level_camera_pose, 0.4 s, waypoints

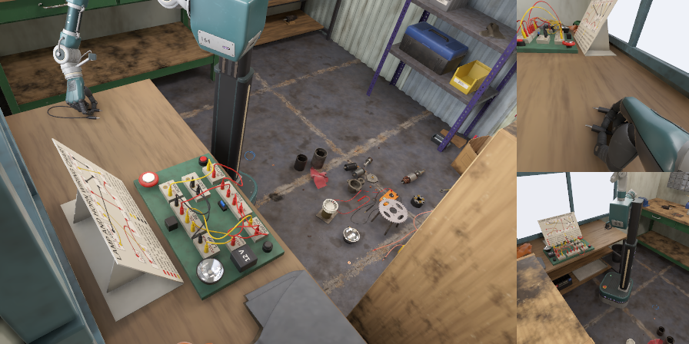R -493 1015 1143, 46 89 -2, -5 0 -100, 1, tips 18 35 106, 19 56 107, 7 45 63, -10 43 56, -22 42 51. Base. Camera 1791, 10 74 67, 99 -14 0
R377754536546589498495500400001t500500500i500500500m500500500r500500500l500500500 B500500500

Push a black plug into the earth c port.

R377751536546589497495500400000t500508497i501493497l501499501
